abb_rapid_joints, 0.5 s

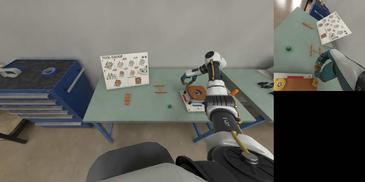R joints 49 44 54 66 -99 -72, 504 -507 1003, 1 -1 -100, 57 82 -1, 19, tips 14 29 124, 24 63 125, 6 63 125, -10 43 56, -22 42 51. Torso joints 402. Base. Head -12 48. Camera 69 -11 1503, 65 -14 -75, -21 -98 1
MoveAbsJ [48.6,44.3,54.0,66.3,-99.4,-72.0], vmax, fine, tool0;
g_MoveTo 19.2;
Set_thumb [14.4,28.8,124.0];
Set_index [24.3,63.0,124.9];
Set_middle [5.6,63.1,125.3];
Set_ring [-10.0,43.0,55.8];
Set_little [-22.0,42.0,50.6];
Set_torso [402.4];
Set_base [0.0,0.0,0.0];
Set_head [-12.0,48.0];

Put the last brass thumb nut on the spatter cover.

MoveAbsJ [46.5,44.9,58.4,67.9,-99.6,-69.2], vmax, fine, tool0;
g_MoveTo 4.4;
Set_thumb [16.1,47.2,118.4];
Set_index [22.7,53.8,122.1];
Set_middle [5.4,53.6,121.7];
Set_ring [-10.1,43.3,55.7];
Set_little [-21.6,42.0,50.5];
Set_base [42.7,-93.4,-6.5];
